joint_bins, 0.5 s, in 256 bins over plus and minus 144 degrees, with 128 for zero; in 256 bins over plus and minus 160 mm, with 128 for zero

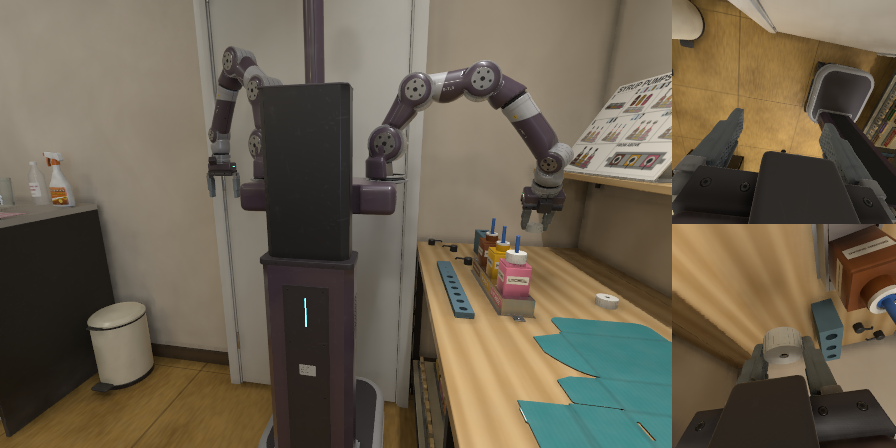R joints 98 29 43 71 42 45 57, 100 -630 173, 47 -7 -88, 14 99 -1, 43. L joints 61 0 38 113 0 29 -61, 197 442 231, 0 0 -100, 0 -100 0, 94. Torso joints 769. Base. Camera -907 -223 394, 95 19 -23, 19 -98 -1

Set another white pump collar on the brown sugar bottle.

132 118 128 140 120 134 113 82 128 127 130 126 128 128 128 255 131 128 128 128
